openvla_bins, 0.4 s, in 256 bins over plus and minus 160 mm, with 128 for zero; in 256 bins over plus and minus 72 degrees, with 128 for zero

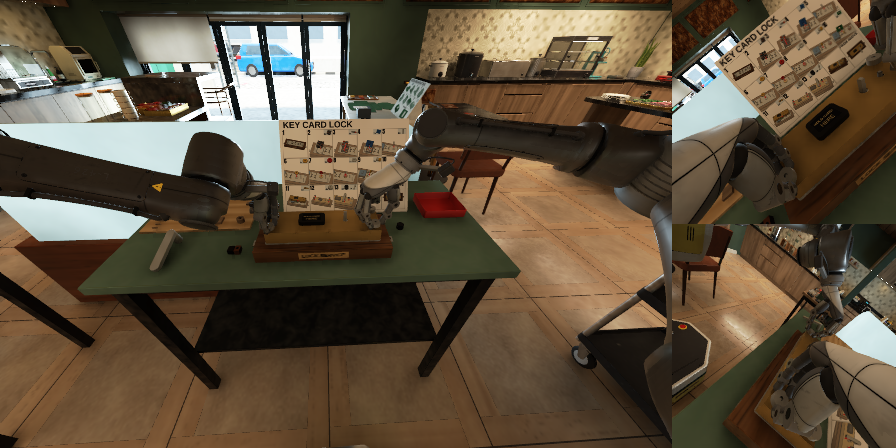R 103 -9 574, 1 79 61, -99 11 -13, 16, tips 16 34 133, 27 67 136, 7 66 134, -11 44 65. L -169 1 563, -1 79 61, -8 61 -79, 17, tips 16 -33 134, 26 -65 135, 6 -66 135, -11 -44 66. Base. Camera 442, 0 -79 -62

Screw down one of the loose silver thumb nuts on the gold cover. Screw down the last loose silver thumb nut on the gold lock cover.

128 128 129 128 172 162 4 128 129 128 127 127 128 128 128 128 128 129 126 127 128 128 128 172 162 4 128 128 128 128 128 128 128 128 128 128 127 126 128 128 128
